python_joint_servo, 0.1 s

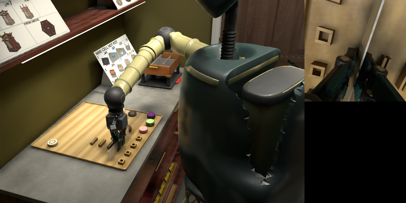R joints 97 6 76 120 -91 -75 -3, 445 197 39, 0 0 -100, 90 44 0, 10. Torso joints 655. Base. Camera -477 794 828, 66 -58 -47, -67 -74 -3
arm.servo_j([1.688, 0.112, 1.322, 2.090, -1.589, -1.312, -0.058])
arm.gripper.move(0.010)
torso.move(0.655)
base.move(0.000, 0.000, 0.000)

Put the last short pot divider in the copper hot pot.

arm.servo_j([1.688, 0.115, 1.323, 2.090, -1.587, -1.311, -0.062])
arm.gripper.move(0.000)
